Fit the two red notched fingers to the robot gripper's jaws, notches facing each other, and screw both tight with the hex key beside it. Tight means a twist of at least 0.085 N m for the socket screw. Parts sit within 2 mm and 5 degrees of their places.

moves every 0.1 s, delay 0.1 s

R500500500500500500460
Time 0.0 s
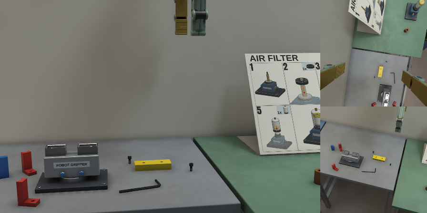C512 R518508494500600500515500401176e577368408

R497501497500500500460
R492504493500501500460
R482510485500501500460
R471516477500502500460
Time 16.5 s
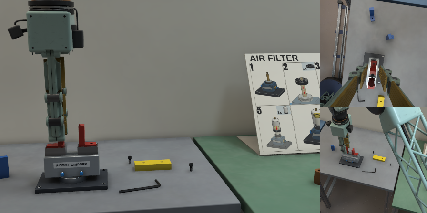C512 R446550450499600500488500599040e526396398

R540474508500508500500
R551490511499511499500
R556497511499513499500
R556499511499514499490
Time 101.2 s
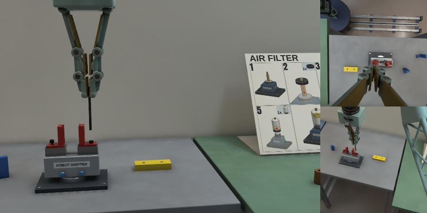C512 R462533452501600500401501489004e541382395

R495491499500459500500
R493492499500460500500
R492493499500460500500
R493495499500460500500
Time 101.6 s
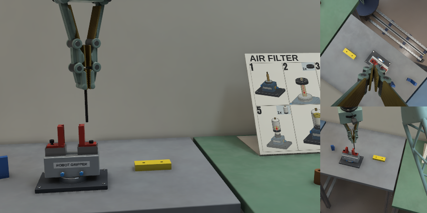C512 R459529451501600501425501434004e541381394

R492496499500460500500
R491497499500460500500
R491498499500460500500
R492500498500460500500
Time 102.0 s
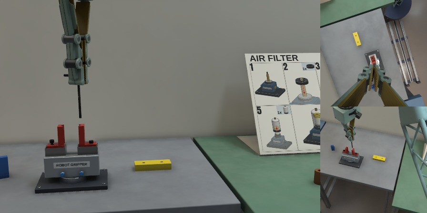C512 R456527451501600501477501403004e540382393

R492500498500460500500
R492500498500460500500
R492500498500460500500
R491500499500460501500
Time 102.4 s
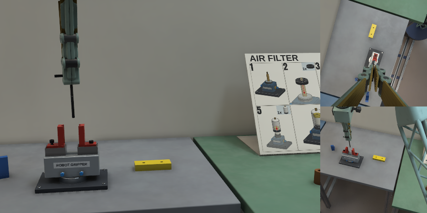C512 R452527450501600501537501407004e537383393

R491500499500460501500
R491501499500460500500
R491502498500460500500
R491503498500459500500
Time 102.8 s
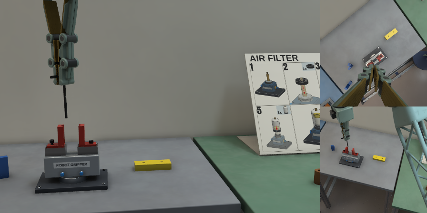C512 R448527450500600501584501445004e535385393

R491503498500459501500
R490504498500460501500
R491505498500460500500
R492507499500460500500
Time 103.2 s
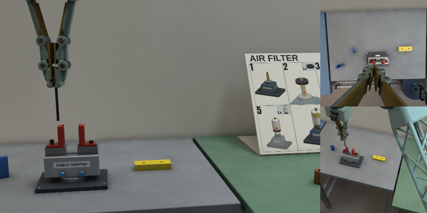C512 R444528449499600500600501504004e532387393

R493509500500461501500
R495511500500464501500
R498512499500468501500
R500512499501479500500
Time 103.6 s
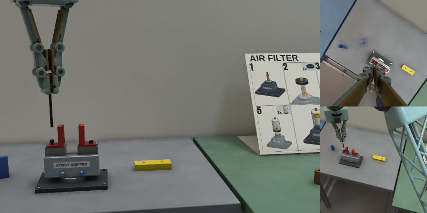C512 R441532448499600500581501559004e529391394

R500511499501491500500
R499507499500497500500
R500502500
hold
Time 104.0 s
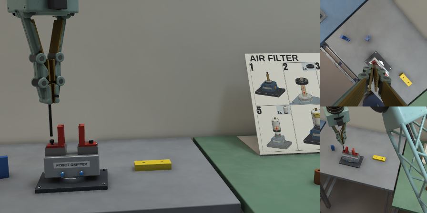C512 R441537448500600500567500574004e528392395

hold
hold
R500502501
R500505502
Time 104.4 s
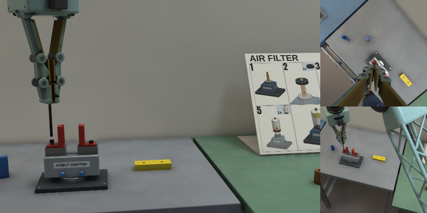C512 R441537448499600500567500574004e528392395

R500506502
R500504500
R500503500
R500504500
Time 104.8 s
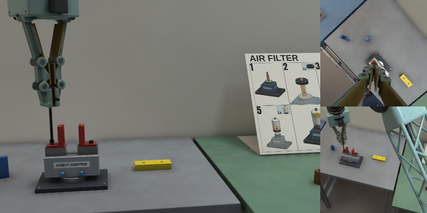C512 R441538448499600500567500574004e527393395

hold
hold
R500503500500516500500
R500502500500533500500
R500502500500540500500
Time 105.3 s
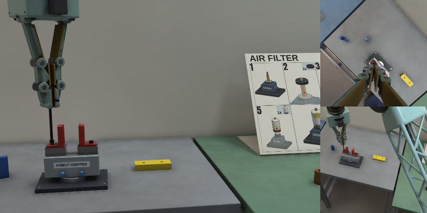C512 R441539448499600500574500568004e527393395

R499500499500540500500
R499499499500539500500
R499499499500539500500
R499499500500539500500
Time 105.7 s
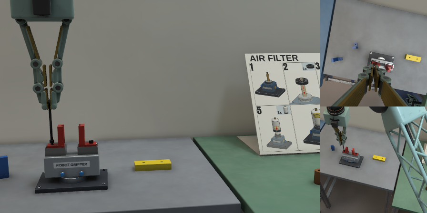C512 R441539448500600501599500514004e527393395

R499499500499539500500
R500499500499540501500
R500499500500540501500
R500500500500540501500
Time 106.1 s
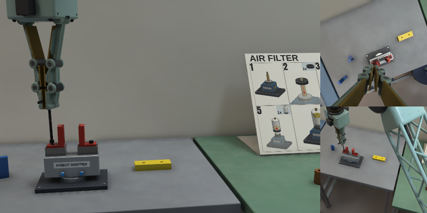C512 R441539448500600501589500455004e527394395

R500500500499540500500
R500500500499540500500
R500500500500539500500
R500500500500539500500
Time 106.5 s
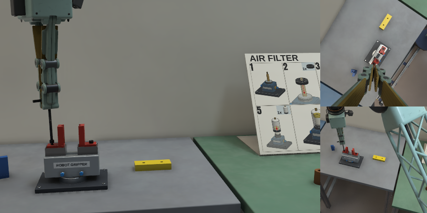C512 R441539449500600501547500412004e527394395

R500500500499539500500
R499500500499540500500
R499500500499540500500
R500500500500539500500
